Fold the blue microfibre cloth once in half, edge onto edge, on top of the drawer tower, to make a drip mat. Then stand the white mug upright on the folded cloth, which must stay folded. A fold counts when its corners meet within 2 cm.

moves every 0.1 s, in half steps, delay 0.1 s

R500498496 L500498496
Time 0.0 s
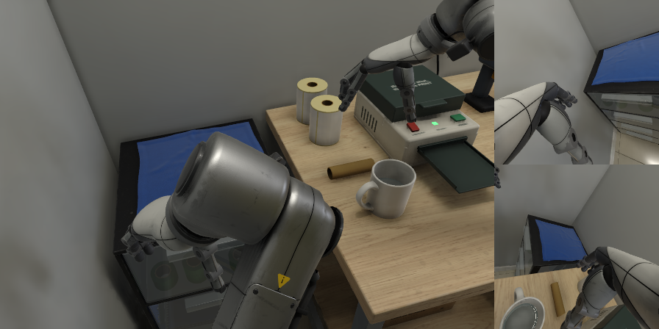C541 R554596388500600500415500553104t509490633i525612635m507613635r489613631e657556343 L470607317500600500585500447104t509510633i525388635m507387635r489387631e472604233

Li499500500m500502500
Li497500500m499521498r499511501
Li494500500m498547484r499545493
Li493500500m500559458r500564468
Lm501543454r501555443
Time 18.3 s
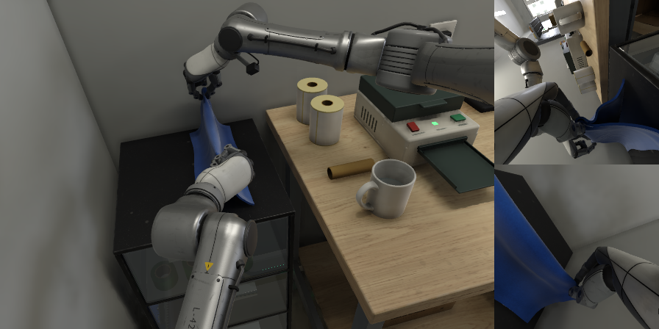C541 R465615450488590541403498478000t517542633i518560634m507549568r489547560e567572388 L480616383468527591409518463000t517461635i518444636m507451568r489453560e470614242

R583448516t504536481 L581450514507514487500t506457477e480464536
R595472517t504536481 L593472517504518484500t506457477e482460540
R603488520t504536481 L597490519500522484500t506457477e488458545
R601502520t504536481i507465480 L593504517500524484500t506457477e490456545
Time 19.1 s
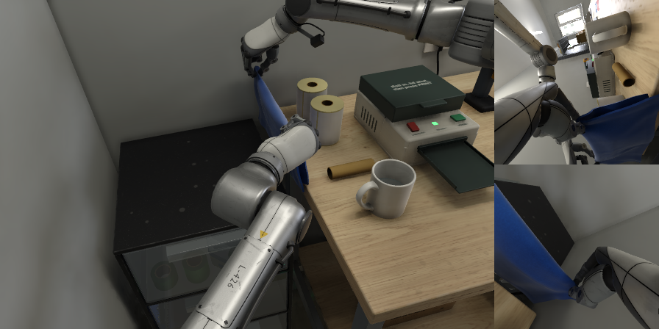C541 R500608458488591541403497478000t517542633i518559634m507549568r489547560e596563388 L515609391495528596408536485000t517460635i518443636m507451568r489453560e467602256

R502524496t505537480i507465479 L502524496t506457477
Rt505537480 Lt506457477
Rt505537480 Lt506457477
R502496496t505537480 Lt506457477
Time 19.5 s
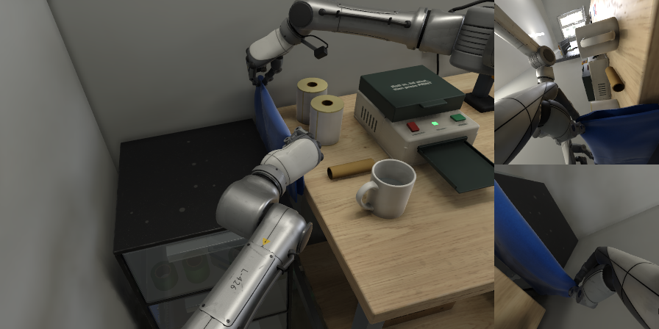C541 R501614459489591541403498478000t517542633i518559634m507549568r489547560e596566388 L516615391497528596408537487000t517460635i518443636m507451568r489453560e467601257

Rt505537480 Lt506457477
Rt505537480 Lt506457477
Rt505537480 Lt506457477
Rt505537480 Lt506457477
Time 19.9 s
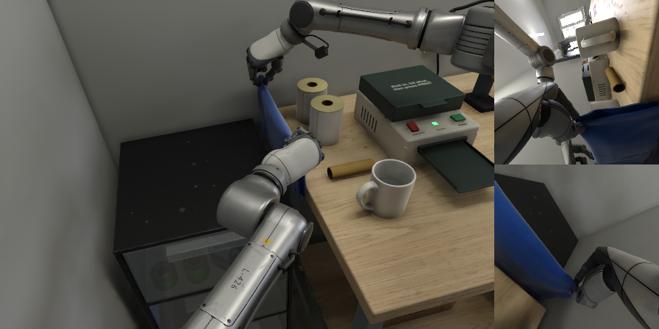C541 R502614459489591541403498478000t517542633i518559634m507549568r489547560e596566388 L516615391497528596408537487000t517460635i518443636m507451568r489453560e467601257

Rt505537480 Lt506457477
Rt505537480 Lt506457477
Rt505537480 Lt506457477
Rt505537480 Lt506457477
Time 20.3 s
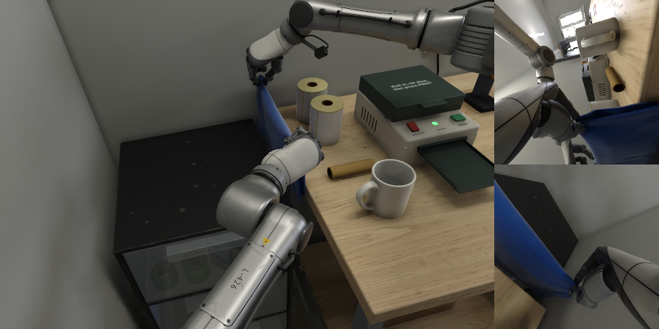C541 R502614459489591541403498478000t517542633i518559634m507549568r489547560e596566388 L516615391497528596408537487000t517460635i518443636m507451568r489453560e467601257

Rt505537480 Lt506457477
Rt505537480 Lt506457477
Rt505537480 Lt506457477
Rt505537480 Lt506458477
